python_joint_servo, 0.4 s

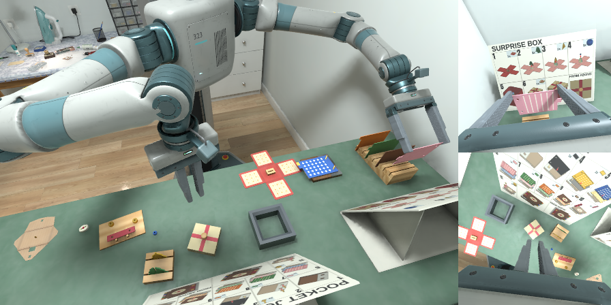R joints 96 67 -81 114 -83 103 60, 513 -407 260, 1 -2 -100, -21 -98 2, 18. L joints 77 46 -83 90 60 -33 26, 842 211 196, 73 -42 -54, -50 -87 0, 119. Torso joints 705. Base. Camera 804 -549 707, -52 46 -72, 70 71 -4
right.servo_j([1.679, 1.177, -1.421, 1.995, -1.452, 1.791, 1.045])
right.gripper.move(0.018)
left.servo_j([1.352, 0.810, -1.447, 1.575, 1.045, -0.575, 0.445])
left.gripper.move(0.119)
torso.move(0.705)
base.move(0.000, 0.000, 0.000)

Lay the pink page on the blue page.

right.servo_j([1.676, 1.179, -1.422, 1.997, -1.454, 1.787, 1.045])
left.servo_j([1.522, 0.699, -1.524, 1.570, 1.270, -0.950, 0.421])
left.gripper.move(0.115)
torso.move(0.707)
